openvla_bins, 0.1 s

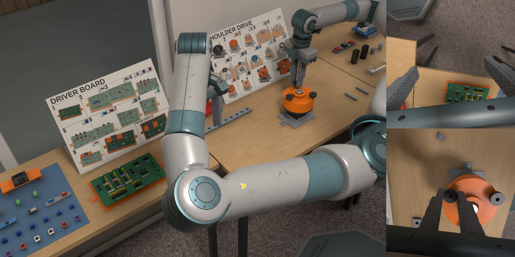R 407 -185 1528, 7 74 67, 49 56 -67, 26. L 22 19 1014, 8 74 66, -63 55 -55, 128. Base. Camera 1046, -8 -74 -66

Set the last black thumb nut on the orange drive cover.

128 129 128 131 158 155 1 128 128 128 128 128 128 255 128 128 128
